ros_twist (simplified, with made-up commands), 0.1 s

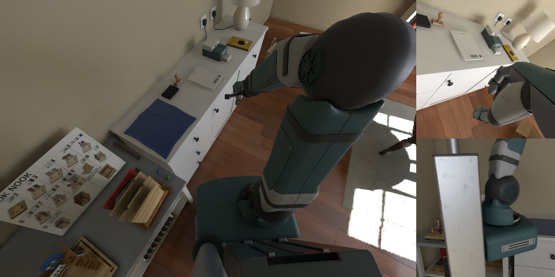R 519 3 1063, 0 0 -100, 100 -3 0, 16, tips 15 38 125, 22 68 95, 5 69 101. Base. Head -3 61. Camera 5 169 1651, 48 -3 -88, -6 -100 0

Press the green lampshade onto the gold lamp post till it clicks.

twist: {linear: {x: 0.004, y: 0.002, z: 0.002}, angular: {x: 0.00, y: 0.00, z: 0.00}}
gripper: {position: 0.016}
thumb: {thumb_x: 0.000, thumb_y: 0.000, thumb_z: 0.000}
index: {index_x: 0.000, index_y: 0.000, index_z: 0.000}
middle: {middle_x: 0.000, middle_y: 0.000, middle_z: 0.000}
cmd_vel: {linear: {x: 0.000, y: 0.000}, angular: {z: 0.65}}
head: {pan: 0.00, tilt: 0.00}
